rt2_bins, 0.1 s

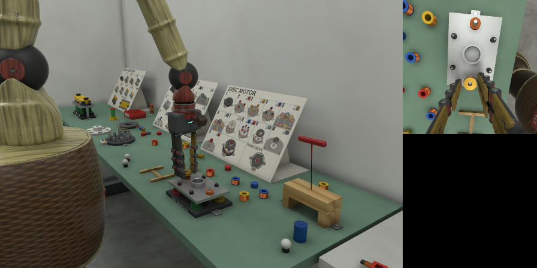R 437 -91 78, 0 0 -100, -96 -26 0, 37. Base. Camera 98 -934 449, 40 87 -28, 91 -42 -1

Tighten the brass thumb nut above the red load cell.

0 128 128 128 127 127 168 184 128 128 128
